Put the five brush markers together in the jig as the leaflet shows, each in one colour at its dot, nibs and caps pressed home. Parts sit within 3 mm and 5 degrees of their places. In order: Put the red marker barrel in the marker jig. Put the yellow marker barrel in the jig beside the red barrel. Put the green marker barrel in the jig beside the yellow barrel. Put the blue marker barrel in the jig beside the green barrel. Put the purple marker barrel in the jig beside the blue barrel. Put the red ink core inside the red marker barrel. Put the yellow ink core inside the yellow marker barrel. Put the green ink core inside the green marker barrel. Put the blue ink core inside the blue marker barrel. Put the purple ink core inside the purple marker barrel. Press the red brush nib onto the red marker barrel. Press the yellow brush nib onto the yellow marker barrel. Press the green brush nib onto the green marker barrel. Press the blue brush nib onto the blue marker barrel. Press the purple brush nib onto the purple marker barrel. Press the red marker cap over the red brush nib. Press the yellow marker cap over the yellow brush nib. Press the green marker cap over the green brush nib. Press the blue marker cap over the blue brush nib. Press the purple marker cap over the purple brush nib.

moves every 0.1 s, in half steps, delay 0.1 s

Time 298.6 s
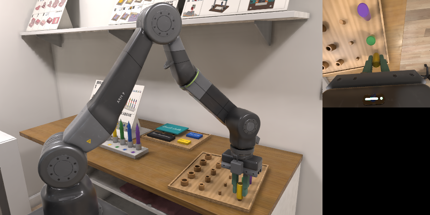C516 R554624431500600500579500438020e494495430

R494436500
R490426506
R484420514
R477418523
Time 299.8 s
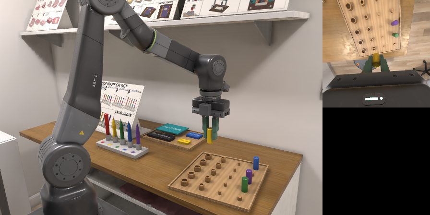C516 R532585454500600499579499438020e460476427

R426488575
R423492577
R424496575
R426498575
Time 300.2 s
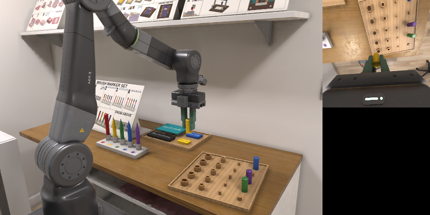C516 R515582470500600499579499438020e450474429

R426498575
R426498575
R426498573
R425498571
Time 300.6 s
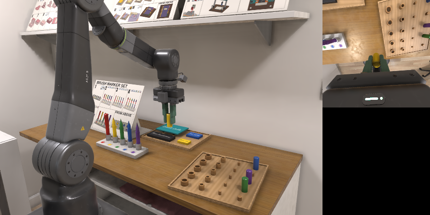C516 R499582487500600499579499438020e444474432

R425498571
R424496573
R424496575
R421496576
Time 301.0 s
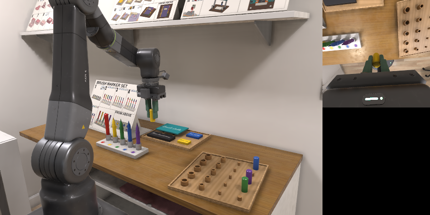C516 R482581503500600499579499438020e439474436

R423494577
R426494573
R428494574
R428496574
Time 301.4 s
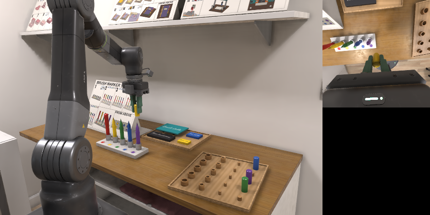C516 R465580519500600499579499438020e435476444

R428498574
R429498572
R431500570
R434504567
